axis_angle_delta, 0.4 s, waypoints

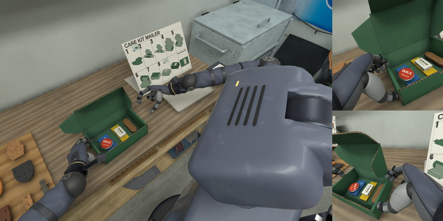R 501 -157 961, 2 74 -68, 100 5 8, 64, tips 15 7 124, 24 86 125, 6 86 125, -10 41 66, -21 39 59. L 505 125 897, 19 -44 -88, -96 10 -27, 68, tips 14 -7 124, 23 -93 124, 4 -87 125, -13 -88 121, -28 -90 109. Base. Camera 83 173 1578, 42 -47 -78, -72 -70 4

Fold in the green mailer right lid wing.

right position: -0.7 1.5 -2.9; rotation: -0.93 -0.29 -0.22 16.1; gripper: 6.6; thumb: 0.0 -0.1 0.0; index: 0.0 0.0 0.1; middle: 0.0 0.0 0.0; ring: 0.0 0.0 0.0; little: 0.0 0.0 0.0
left position: 0.6 0.4 1.7; rotation: 0.14 0.60 -0.78 3.9; gripper: 7.7; thumb: 0.1 0.7 0.0; index: -0.2 0.0 0.1; middle: 0.0 -0.7 0.0; ring: 0.0 -0.6 0.0; little: 0.0 -0.5 -0.2
base: 0.0 0.0 0.0
